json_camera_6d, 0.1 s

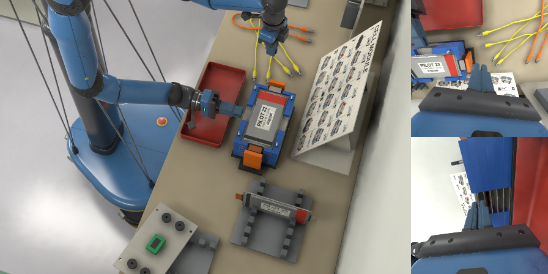R 107 -80 1862, 95 27 -17, 2 49 87, 6. L 210 -274 1839, 6 51 86, 55 -73 39, 4. Base. Camera 1677, -2 -48 -87
{"right": {"position": [0.107, -0.080, 1.862], "rotation": [-0.319, 0.831, -0.456, 0.018, 0.486, 0.874], "gripper": 0.006}, "left": {"position": [0.210, -0.274, 1.839], "rotation": [-0.831, -0.451, 0.324, 0.553, -0.734, 0.394], "gripper": 0.004}, "base": [0.000, 0.000, 0.000]}

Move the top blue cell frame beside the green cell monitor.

{"right": {"position": [0.112, -0.079, 1.861], "rotation": [-0.319, 0.831, -0.455, 0.018, 0.486, 0.874], "gripper": 0.008}, "left": {"position": [0.210, -0.274, 1.839], "rotation": [-0.831, -0.451, 0.324, 0.553, -0.734, 0.394], "gripper": 0.007}, "base": [0.000, 0.000, 0.000]}
